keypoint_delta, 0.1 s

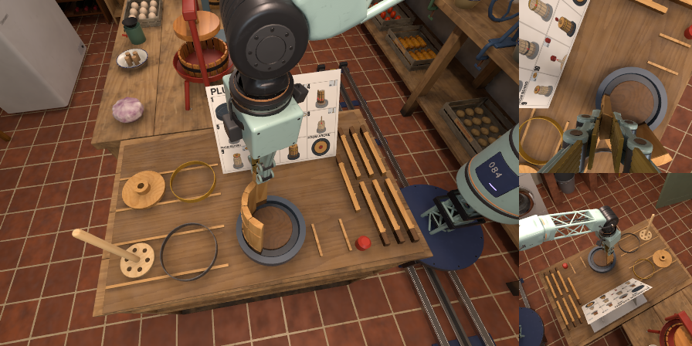R -7 487 290, -2 100 4, 41 5 -91, 15. Camera 1593, -2 86 51, 100 2 0

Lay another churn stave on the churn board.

R522483482510500488494499513
